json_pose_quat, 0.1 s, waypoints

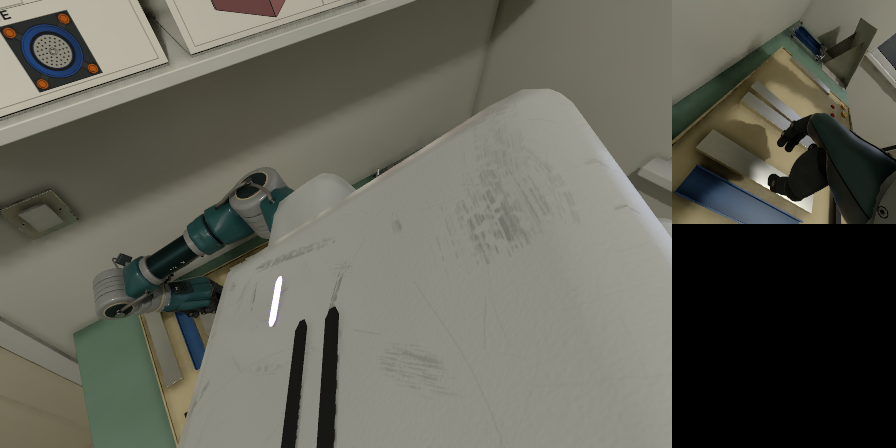R 481 -372 916, -1 -1 -100, -81 -59 1, 40, tips 15 19 124, 23 74 126, 7 74 125, -10 40 66, -21 39 59. Base. Camera 107 2 1649, 8 -65 -76, -100 -5 -7
{"arm": {"position": [0.481, -0.372, 0.916], "rotation": [0.005, 0.892, -0.453, -0.002], "gripper": 0.040, "thumb": [0.015, 0.019, 0.124], "index": [0.023, 0.074, 0.126], "middle": [0.007, 0.074, 0.125], "ring": [-0.010, 0.040, 0.066], "little": [-0.021, 0.039, 0.059]}, "base": [0.000, 0.000, 0.000]}

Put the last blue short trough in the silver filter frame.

{"arm": {"position": [0.516, -0.343, 0.910], "rotation": [-0.001, 0.896, -0.445, -0.002], "gripper": 0.041, "middle": [0.006, 0.074, 0.126], "ring": [-0.010, 0.040, 0.065], "little": [-0.021, 0.039, 0.060]}, "base": [-0.001, 0.000, -0.001]}
